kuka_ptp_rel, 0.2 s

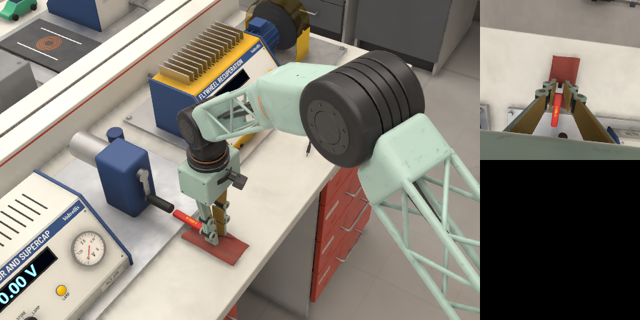R joints 19 56 76 0 49 -18, 922 -300 35, -1 0 -100, 1 100 0, 21. Torso joints 154. Camera 354 375 1130, 42 -58 -70, -83 -56 -3

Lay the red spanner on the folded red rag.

PTP_REL {A1 0.00, A2 0.44, A3 -0.22, A4 0.00, A5 -0.19, A6 0.00}
GRIP(9.4)
